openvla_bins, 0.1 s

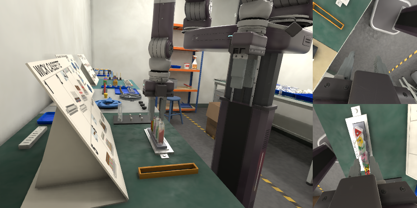R 0 42 639, -6 97 25, -97 0 -24, 25. L 228 -56 496, -6 97 24, 76 -11 64, 50. Base. Camera 284, 6 -97 -24

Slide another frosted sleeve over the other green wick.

128 122 128 127 129 128 67 128 128 128 128 128 128 136 128 128 128
